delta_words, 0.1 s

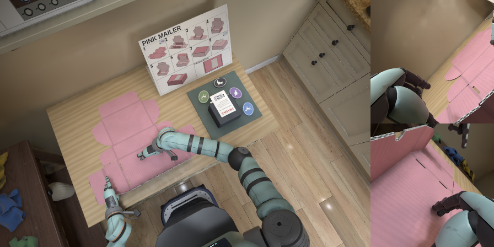R -161 1058 143, -3 100 0, -95 -3 -30, 81, tips 13 -9 102, 18 89 104, 3 90 105. L -309 994 -4, -22 89 39, 43 45 -78, 61, tips 13 11 103, 13 -89 104, 5 -37 62. Base. Camera 1940, 0 96 27, 100 0 0

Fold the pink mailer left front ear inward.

R down 10 near 1 cw 1t506503500i500500500m498502501 L left 3 up 6 away 20 tipaway 0 close 1t500499501i500500501m500500500 B500500500
